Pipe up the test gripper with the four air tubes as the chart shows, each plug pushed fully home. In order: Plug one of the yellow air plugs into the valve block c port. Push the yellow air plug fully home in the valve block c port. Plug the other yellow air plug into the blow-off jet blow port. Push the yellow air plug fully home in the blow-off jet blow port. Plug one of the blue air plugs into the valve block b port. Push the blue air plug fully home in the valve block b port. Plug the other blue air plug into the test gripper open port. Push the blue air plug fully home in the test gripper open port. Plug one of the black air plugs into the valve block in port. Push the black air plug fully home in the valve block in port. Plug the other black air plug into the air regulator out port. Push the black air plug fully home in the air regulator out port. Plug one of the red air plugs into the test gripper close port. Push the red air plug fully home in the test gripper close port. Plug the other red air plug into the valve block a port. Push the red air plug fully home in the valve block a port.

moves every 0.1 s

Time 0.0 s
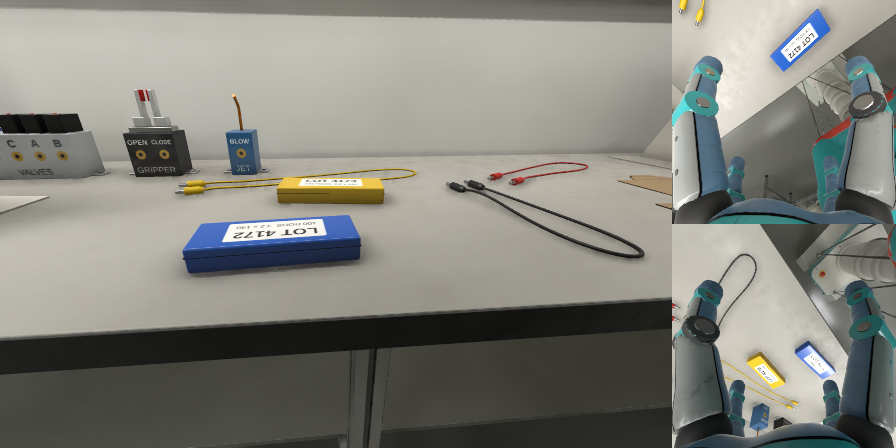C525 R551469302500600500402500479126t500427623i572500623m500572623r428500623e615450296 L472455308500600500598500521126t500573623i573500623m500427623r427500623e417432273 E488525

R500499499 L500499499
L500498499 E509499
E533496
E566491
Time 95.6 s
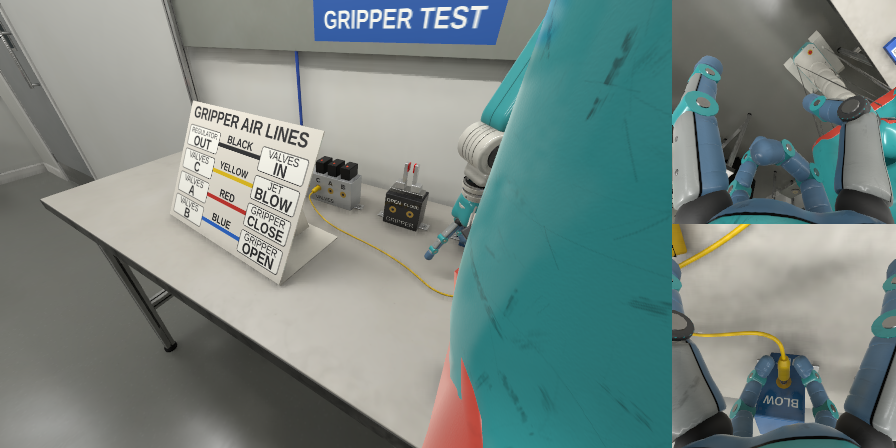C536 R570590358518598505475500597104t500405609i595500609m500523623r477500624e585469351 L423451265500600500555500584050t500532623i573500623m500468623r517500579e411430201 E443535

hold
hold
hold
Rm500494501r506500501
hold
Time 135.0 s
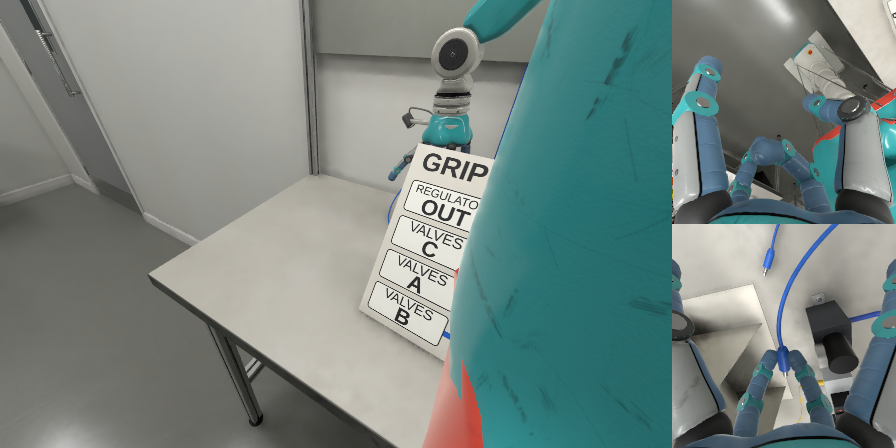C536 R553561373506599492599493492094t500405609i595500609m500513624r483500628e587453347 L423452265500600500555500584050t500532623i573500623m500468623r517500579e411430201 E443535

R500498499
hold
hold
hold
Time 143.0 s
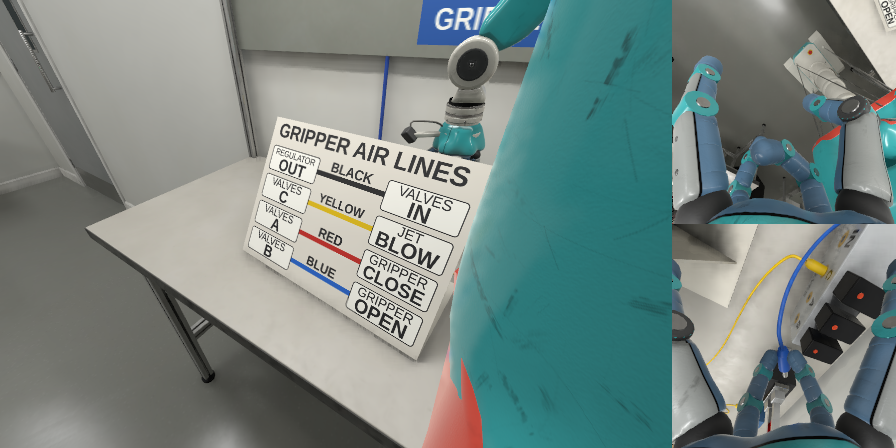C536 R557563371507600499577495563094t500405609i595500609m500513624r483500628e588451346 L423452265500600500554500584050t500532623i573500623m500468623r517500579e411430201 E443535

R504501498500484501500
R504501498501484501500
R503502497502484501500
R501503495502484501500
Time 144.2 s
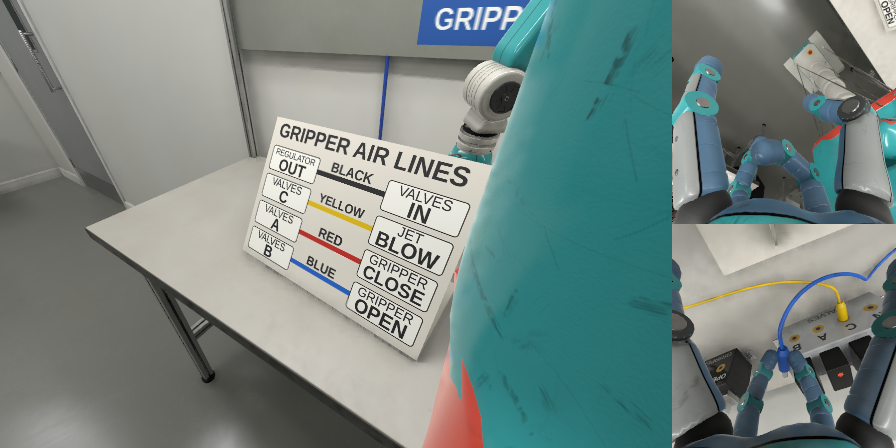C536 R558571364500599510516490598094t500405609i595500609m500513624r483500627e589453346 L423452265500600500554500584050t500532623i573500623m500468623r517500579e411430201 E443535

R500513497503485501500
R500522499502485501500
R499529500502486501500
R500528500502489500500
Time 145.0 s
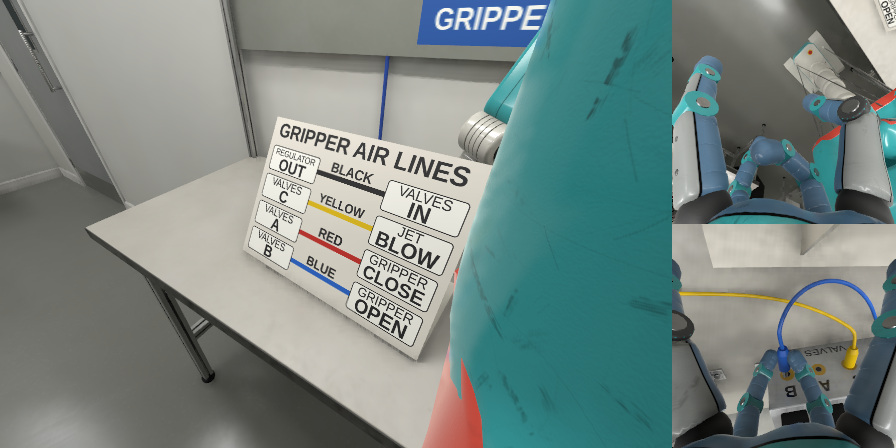C536 R558587363495599515487485598094t500405609i595500609m500513624r483500627e588467349 L423452265500600500554500584050t500532623i573500623m500468623r517500579e411430201 E443535

hold
hold
R501499502
R501499503499500501500
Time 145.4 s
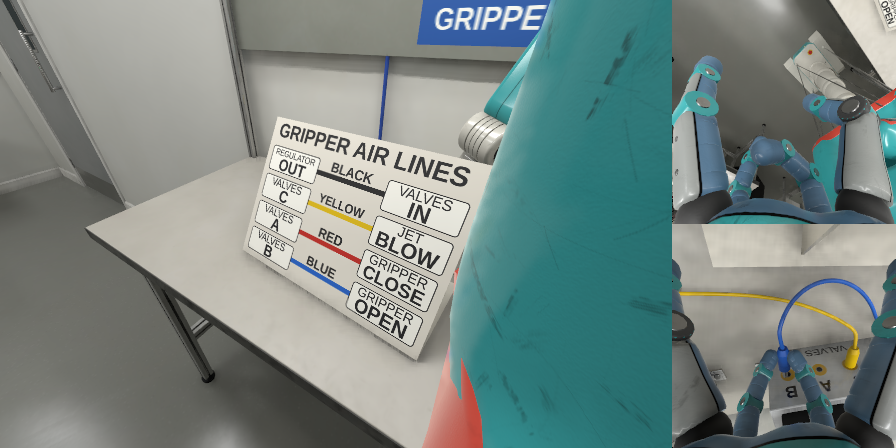C536 R558588364495599515487485598094t500405609i595500609m500513624r483500627e588468349 L423452265500600500554500584050t500532623i573500623m500468623r517500579e411430201 E443535

R501500503499499501500
R502501503
R501502503499499501500
R501501503
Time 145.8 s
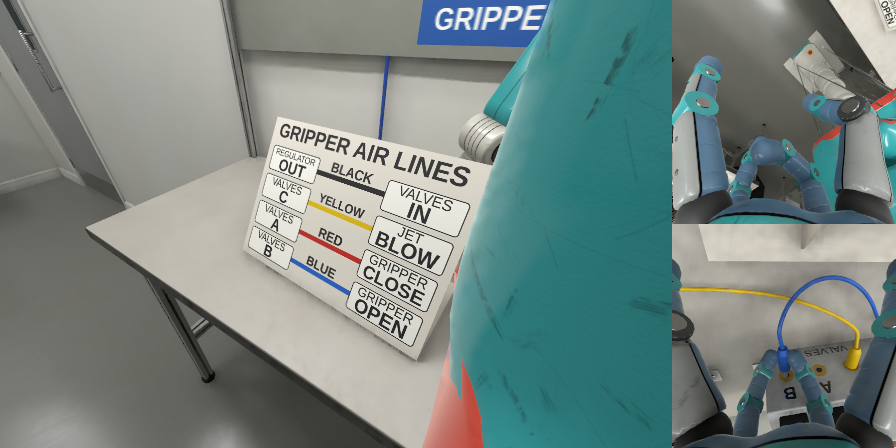C536 R558589365494599513486486598094t500405609i595500609m500513624r483500627e588468349 L423452265500600500554500584050t500532623i573500623m500468623r517500579e411430201 E443535

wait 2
R500498500
hold
R501499500
hold
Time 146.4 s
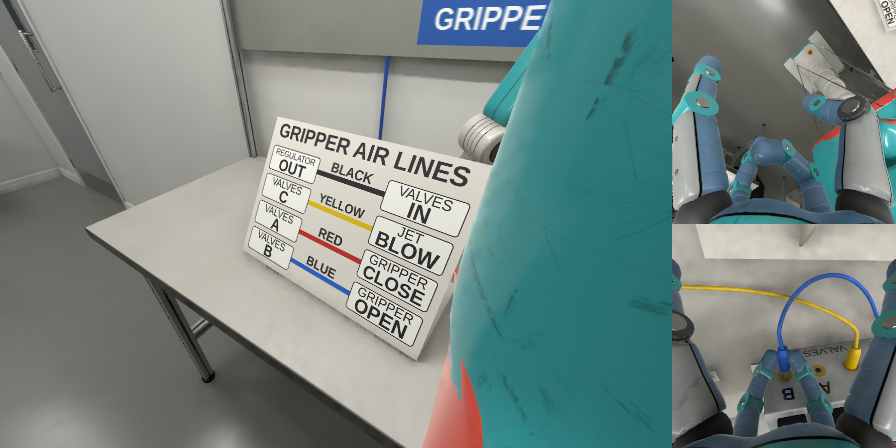C536 R558589366493599513486486598094t500405609i595500609m500513624r483500627e588469349 L423452265500600500554500584050t500532623i573500623m500468623r517500579e411430201 E443535

R501500501
R501500501
R501500501
R501499501
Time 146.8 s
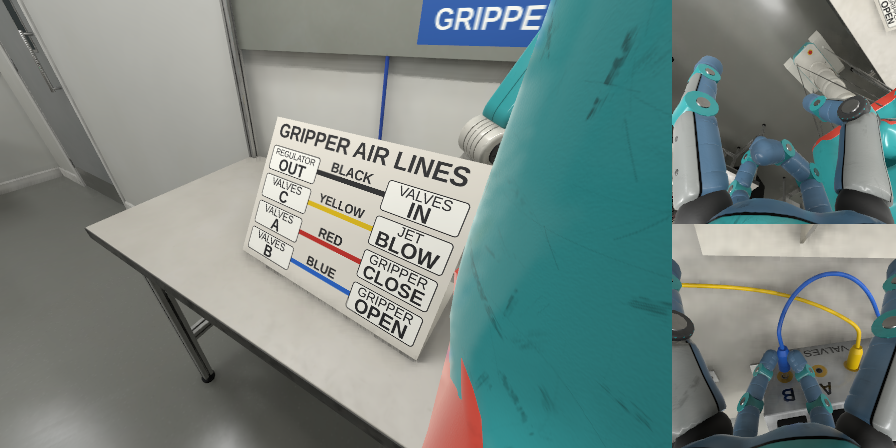C536 R559590366493599513486486598094t500405609i595500609m500513624r483500627e587469349 L423452265500600500554500584050t500532623i573500623m500468623r517500579e411430201 E443535

R501498501
R502498502
hold
hold
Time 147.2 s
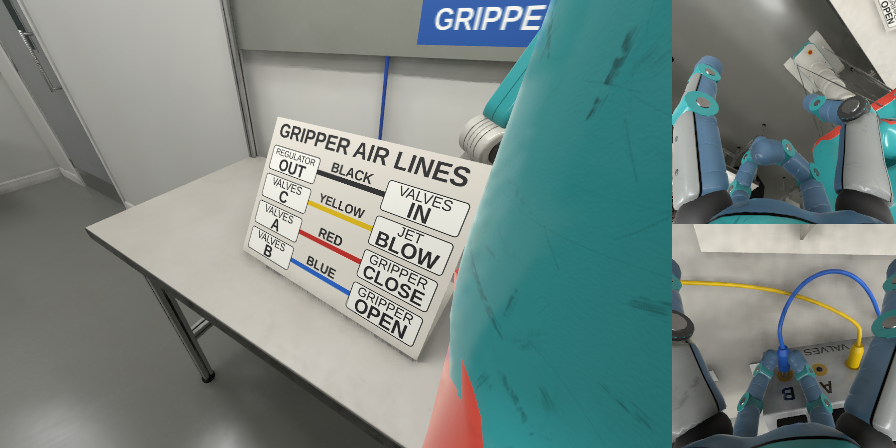C536 R559590367493599513486486598094t500405609i595500609m500513624r484500627e587469349 L423452265500600500554500584050t500532623i573500623m500468623r517500579e411430201 E443535

hold
R502498502
R503498503
R503498503
R504498503
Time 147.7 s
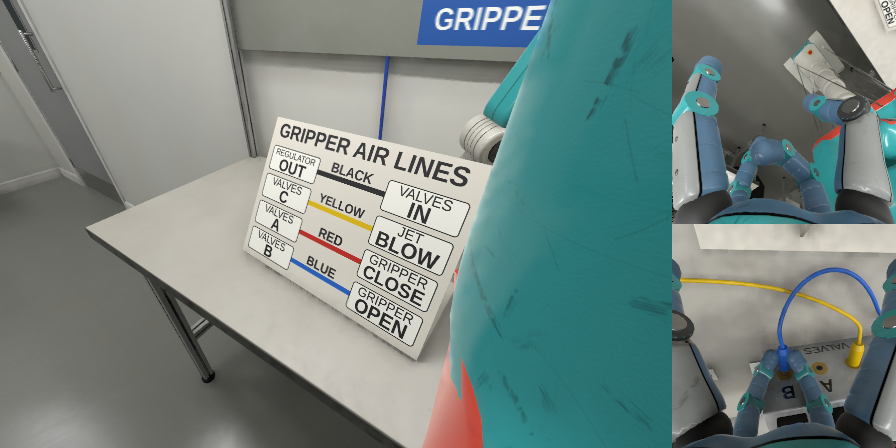C536 R559589367493599513486487598094t500405609i595500609m500513623r484500627e587469349 L423452265500600500554500584050t500532623i573500623m500468623r517500579e411430201 E443535

hold
hold
hold
R502498501
R501498500
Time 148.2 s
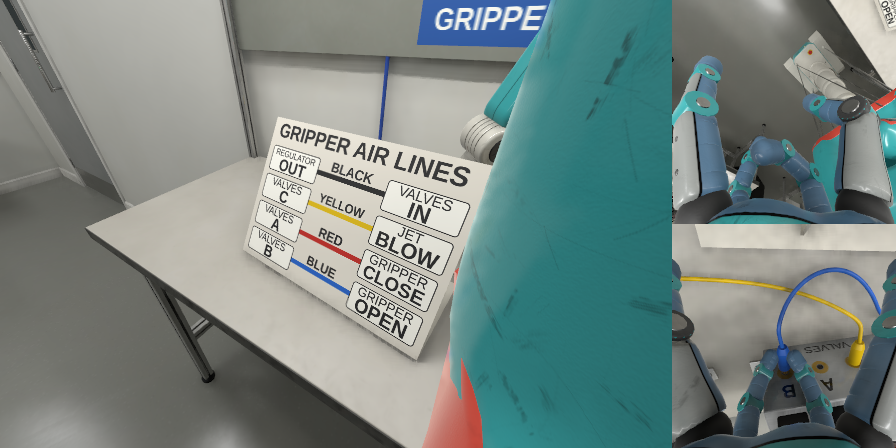C536 R560589367493599513486487598094t500405609i595500609m500513623r484500627e587469349 L423452265500600500554500584050t500532623i573500623m500468623r517500579e411430201 E443535

hold
R501499500
hold
hold
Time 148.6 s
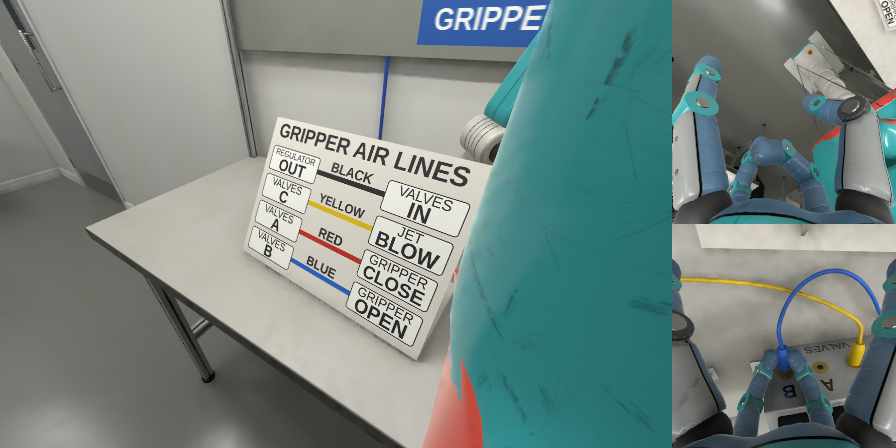C536 R560589367493599513486486598094t500405609i595500609m500513624r484500627e588469349 L423452265500600500554500584050t500532623i573500623m500468623r517500579e411430201 E443535

hold
Rm500506500r495500500
Rr494500500
Rr494500500
Rm500506499r494500499
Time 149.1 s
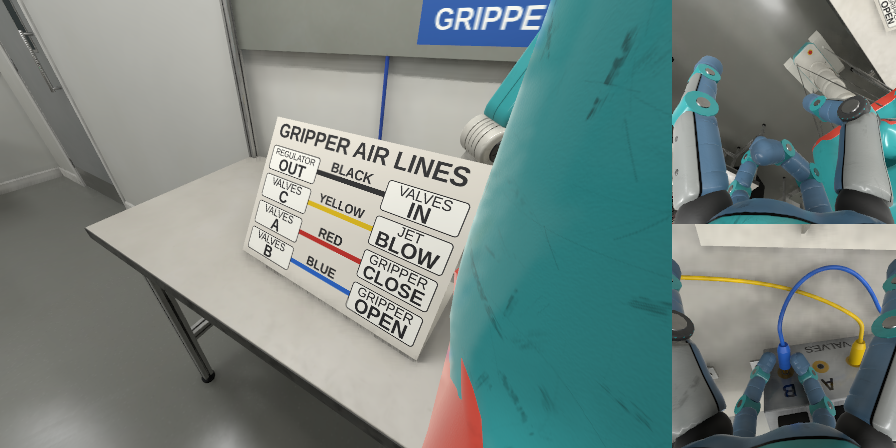C536 R560589367493599513486486598099t500405609i595500609m500518623r479500627e587469349 L423452265500600500554500584050t500532623i573500623m500468623r517500579e411430201 E443535

Rm500506500r495500499
Rr496500499
Rm500503500r499500498
Rm500503501r501500498
Rr502500498
Rm500503501
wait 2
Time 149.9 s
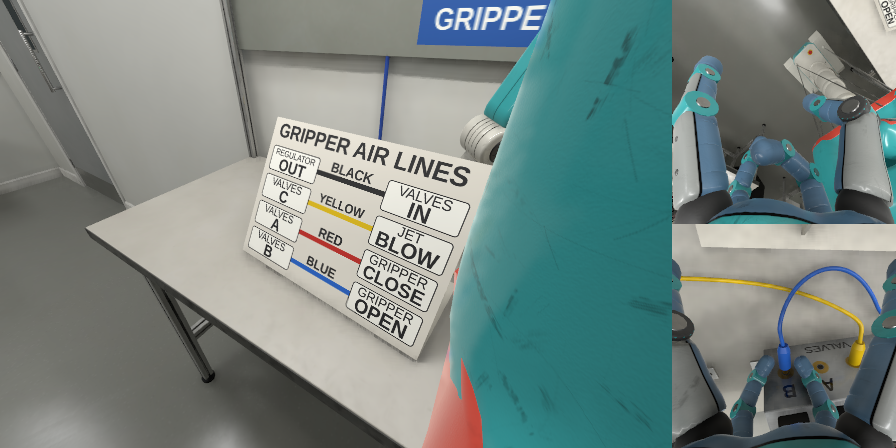C536 R560589367493599513486486598105t500405609i595500609m500524624r477500624e587469349 L423452265500600500554500584050t500532623i573500623m500468623r517500579e411430201 E443535

R499498497500499499500m500501500
R498499494499498498500m500500499
R497499493499497498500
R497500494500497498500
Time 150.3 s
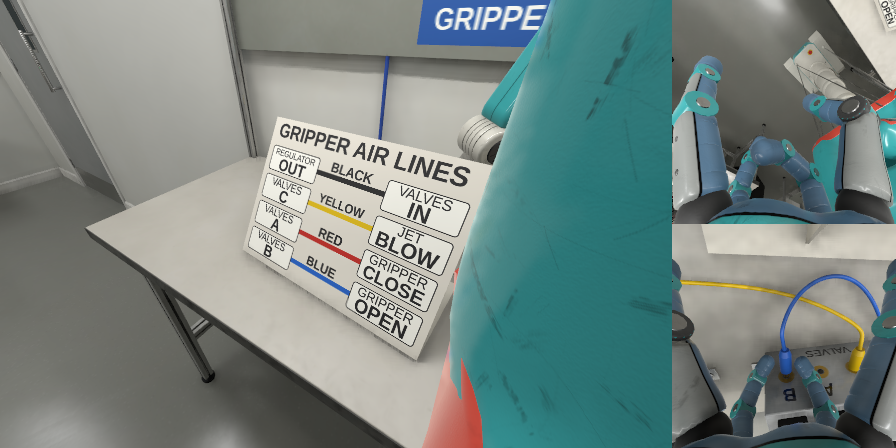C536 R559590365495599512483487598105t500405609i595500609m500524623r477500624e587469349 L423452265500600500554500584050t500532623i573500623m500468623r517500579e411430201 E443535

R496502496500496498500m500499500r500500499
R497504497499496498500
R498502499
hold
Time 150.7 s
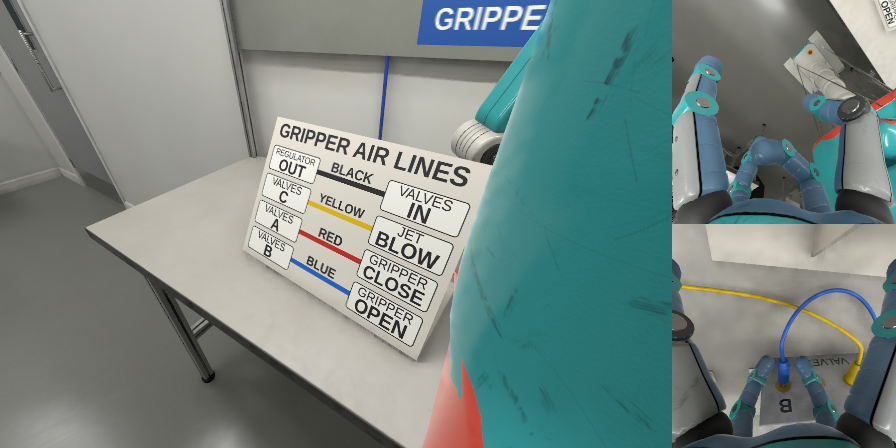C536 R557591364497599511478488597104t500405609i595500609m500523623r477500623e586471350 L423452265500600500554500584050t500532623i573500623m500468623r517500579e411430201 E443535

hold
R501499499
hold
R502499499
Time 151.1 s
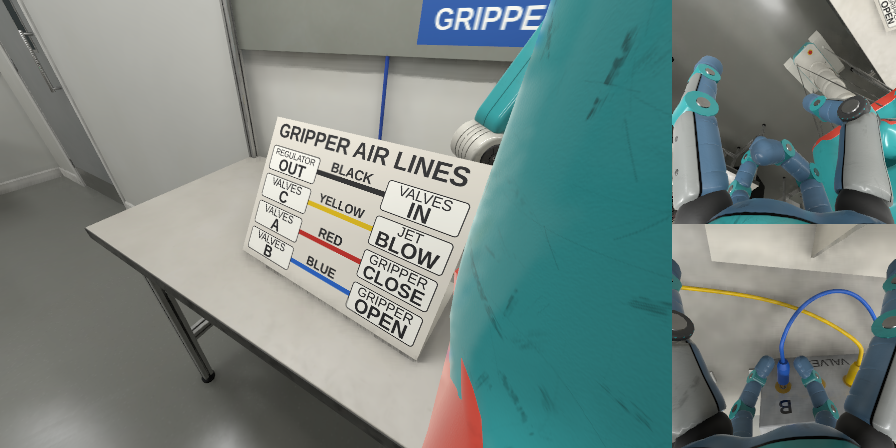C536 R557591364497599511478488597104t500405609i595500609m500523623r477500623e586471350 L423452265500600500554500584050t500532623i573500623m500468623r517500579e411430201 E443535

hold
hold
R501498499
hold
hold
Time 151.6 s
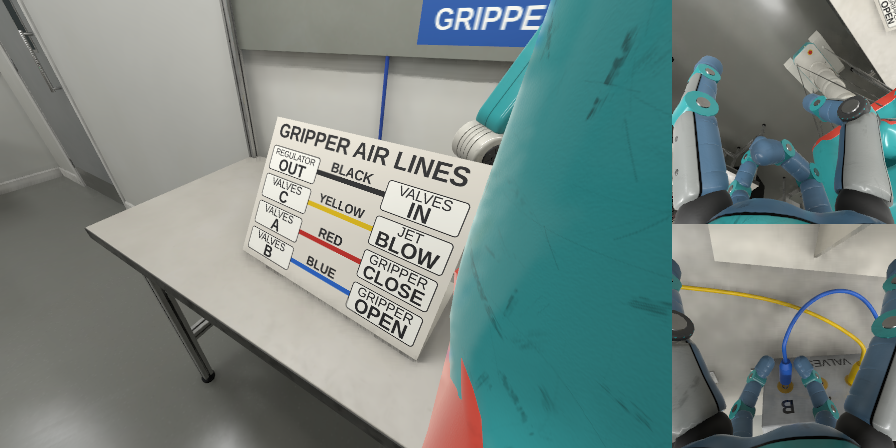C536 R558591364497599511478489597104t500405609i595500609m500523623r477500623e587471350 L423452265500600500554500584050t500532623i573500623m500468623r517500579e411430201 E443535

Rm500494501r506500501
hold
Rm500494501r506500501
Rm500494500r506500500
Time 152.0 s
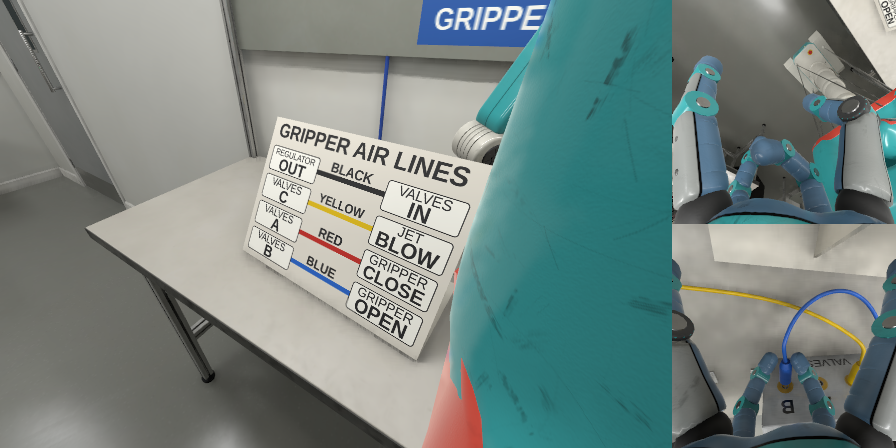C536 R558591364497599511478489597098t500405609i595500609m500518624r483500624e587471350 L423452265500600500554500584050t500532623i573500623m500468623r517500579e411430201 E443535

Rm500494500r506500500
Rm500494500r506500500
Rm500493500r507500500
Rm500493499r507500499
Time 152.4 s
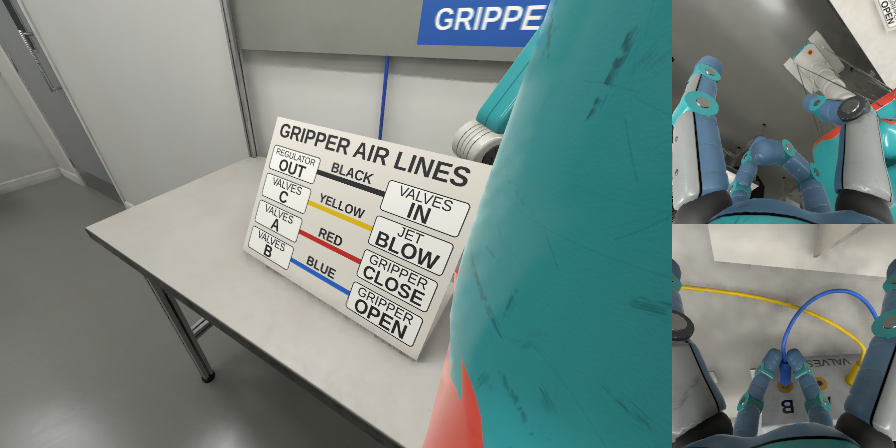C536 R558591364497599511478488597092t500405609i595500609m500512625r489500625e587471350 L423452265500600500554500584050t500532623i573500623m500468623r517500579e411430201 E443535

hold
hold
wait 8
R501498500
R501497501
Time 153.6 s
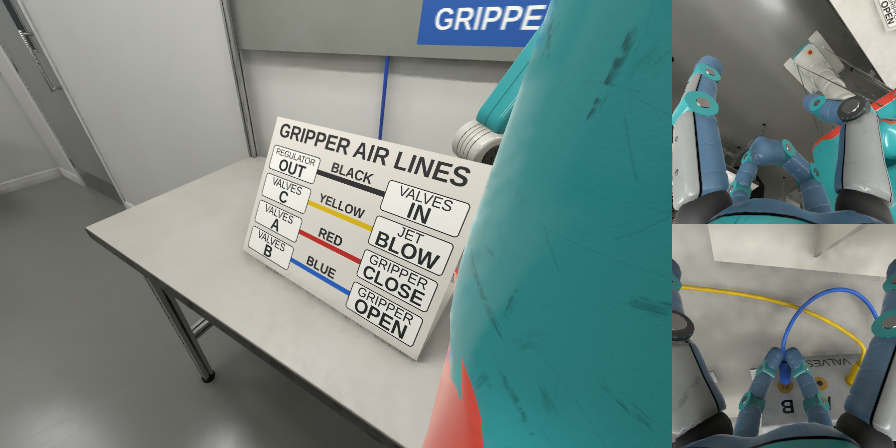C536 R558591364497599511478489597091t500405609i595500609m500510625r490500625e587471350 L423452265500600500554500584050t500532623i573500623m500468623r517500579e411430201 E443535

R502496502
R502495503m500494497
R503496503m500491495
R504497504m500490494
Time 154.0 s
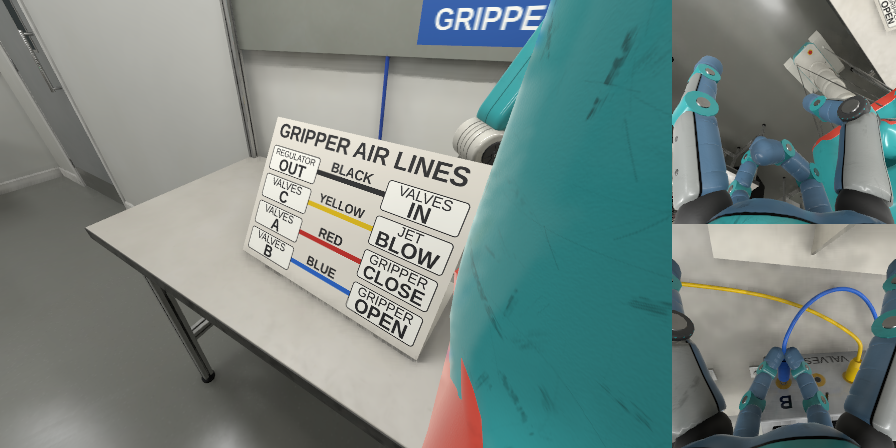C536 R558590365497599511478489597090t500405609i595500609m500509624r491500624e587470350 L423452265500600500554500584050t500532623i573500623m500468623r517500579e411430201 E443535

R505498505m500488494r504500498
R505498506m500487493r505500497
R505498506501500499500r507500496
R505498506
